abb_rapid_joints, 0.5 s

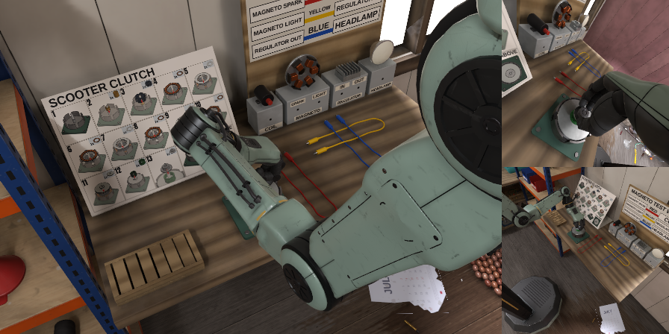R joints 5 16 80 -38 -98 91, 570 -166 101, 1 -1 -100, -18 -98 1, 24, tips 18 36 148, 31 77 149, 8 80 150, -13 49 76. Torso joints 833. Camera 30 248 856, 56 -41 -72, -64 -76 -6
MoveAbsJ [4.6,16.3,80.2,-37.6,-98.4,90.8], vmax, fine, tool0;
g_MoveTo 23.7;
Set_thumb [17.8,35.8,147.7];
Set_index [30.7,77.0,148.7];
Set_middle [8.4,80.2,149.9];
Set_ring [-13.3,49.1,75.8];
Set_torso [833.1];

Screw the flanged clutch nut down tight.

MoveAbsJ [4.6,16.3,79.8,-37.6,-98.2,91.1], vmax, fine, tool0;
g_MoveTo 52.4;
Set_thumb [19.5,19.5,148.6];
Set_index [30.7,92.0,149.7];
Set_middle [8.5,92.8,149.4];
Set_ring [-13.3,48.1,79.9];
